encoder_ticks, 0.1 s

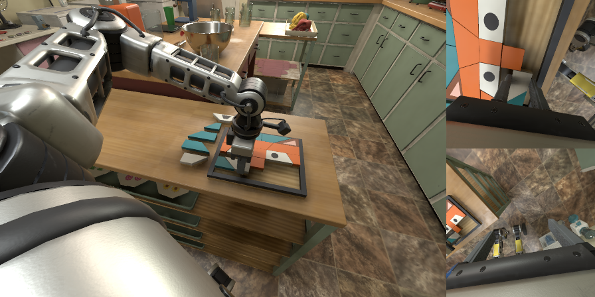R joints 109 40 -79 79 -79 115 -137, 479 -237 314, 0 0 -100, 0 -100 0, 110. L joints 100 52 -115 117 -92 73 -3, 385 208 44, 0 0 -100, -92 -40 0, 36. Torso joints 320. Base. Head 39 46. Camera 103 51 434, 54 44 -72, 63 -78 0
3289,2503,1150,2947,1148,3361,488,110,3189,2638,743,3378,1002,2873,2018,36,320,0,0,2048,2490,2570

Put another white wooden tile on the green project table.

3289,2503,1150,2947,1148,3360,488,110,3211,2651,757,3384,1026,2897,2006,27,320,0,0,2048,2488,2570
